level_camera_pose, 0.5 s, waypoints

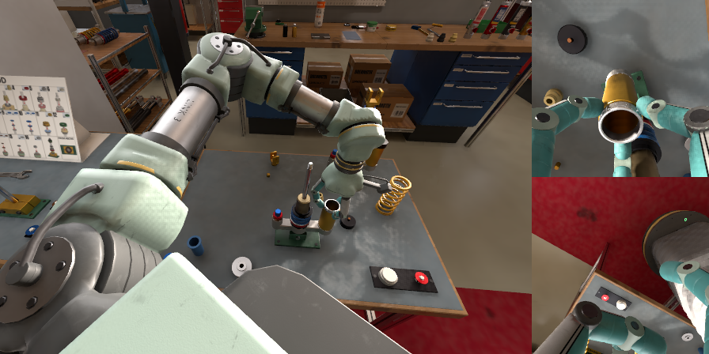R 490 241 -66, 0 100 0, -100 0 4, 71, tips 0 29 102, 44 25 147, -44 26 146. L 177 479 351, -1 100 -1, 9 -1 -100, 38, tips 0 26 147, 22 -14 146, -26 -12 146. Base. Head 38 46. Camera 1370, 0 72 69, 100 0 0
R623560233500600500400500504071t500500500i500500500m500500500 L544620338499600499509499400038t500500500i500500500m500500500 B500500500 E500500

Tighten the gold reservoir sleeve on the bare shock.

R622560233500600500400500504071i501501500 L544620338499600499494499400023t500482492i483514490m525507489
